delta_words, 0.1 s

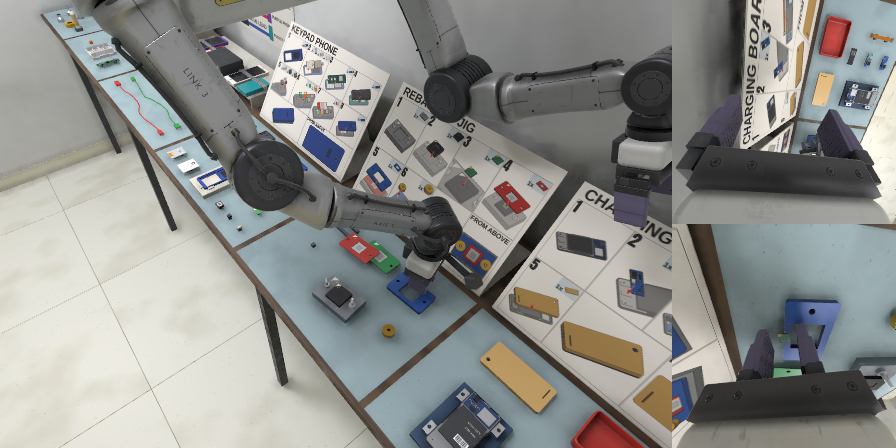R 183 719 518, 0 100 0, -57 0 -82, 30. L 455 418 443, 23 93 -29, -79 0 -62, 94. Base. Camera 747, 0 73 69, 100 0 0

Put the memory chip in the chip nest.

R down 2 cw 2 close 4 L right 0 B500500500
